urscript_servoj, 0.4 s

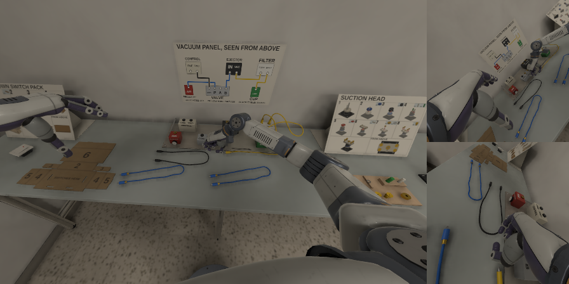R joints 51 35 -55 79 80 -62 -27, 600 -131 43, -10 6 -99, 53 85 0, 12, tips 17 28 106, 17 66 108, 6 43 74, -10 40 66, -22 39 60. L joints 47 66 -13 129 87 -73 13, 459 220 377, 26 -22 -94, -72 60 -35, 96, tips 15 12 123, 21 -106 124, 4 -106 125, -13 -107 122, -28 -104 102. Torso joints 763. Base. Head -13 46. Camera 129 -18 616, 68 -16 -72, -23 -97 0
servoj([0.8863, 0.6039, -0.9596, 1.3817, 1.3892, -1.0803, -0.4759]) # right
rq_move(224) # right
set_thumb([0.017, 0.028, 0.106]) # right
set_index([0.017, 0.066, 0.108]) # right
set_middle([0.006, 0.043, 0.074]) # right
set_ring([-0.010, 0.040, 0.066]) # right
set_little([-0.022, 0.039, 0.060]) # right
servoj([0.8274, 1.1458, -0.2223, 2.2593, 1.5210, -1.2776, 0.2329]) # left
rq_move(0) # left
set_thumb([0.015, 0.012, 0.123]) # left
set_index([0.021, -0.106, 0.124]) # left
set_middle([0.004, -0.106, 0.125]) # left
set_ring([-0.013, -0.107, 0.122]) # left
set_little([-0.028, -0.104, 0.102]) # left
set_torso([0.763])
set_base([0.000, 0.000, 0.0000])
set_head([-0.2339, 0.8009])

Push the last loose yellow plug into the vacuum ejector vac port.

servoj([0.8171, 0.7063, -0.9180, 1.5371, 1.1820, -0.9873, 0.0487]) # right
set_little([-0.021, 0.040, 0.060]) # right
servoj([0.8279, 1.1456, -0.2227, 2.2584, 1.5211, -1.2781, 0.2324]) # left
set_head([-0.2324, 0.8014])
